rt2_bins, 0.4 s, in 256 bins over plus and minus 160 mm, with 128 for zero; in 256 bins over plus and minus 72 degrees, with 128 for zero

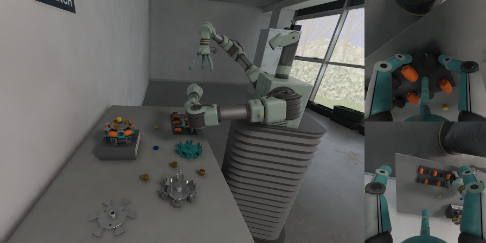R 450 -293 365, 0 -1 -100, 0 100 -1, 142, tips 0 -82 147, 71 41 147, -71 41 147. L 453 -34 25, 0 0 -100, -31 95 0, 62, tips 0 39 147, 34 -20 147, -33 -20 147. Base. Camera 343 962 513, 15 -90 -41, -98 -20 7

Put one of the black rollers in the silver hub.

0 128 128 128 128 128 128 0 128 128 128 128 128 128 128 128 128 128 128 128 128 128 128 164 128 124 128 124 130 128 132 130 128 128 128 128
